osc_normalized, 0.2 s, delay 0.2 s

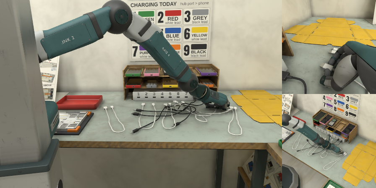R 311 -722 818, 58 -26 -77, -40 -92 1, 5, tips 18 33 107, 18 62 108, 7 44 74. Base. Camera -589 -264 1178, 95 -14 -29, -15 -99 -3

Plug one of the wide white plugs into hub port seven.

[0.039, 0.062, 0.138, 0.000, 0.000, 0.013, 1.00, 0.005, 0.035, -0.019, 0.006, -0.033, -0.022, 0.000, 0.000, -0.006, 0.000, 0.000, 0.000]
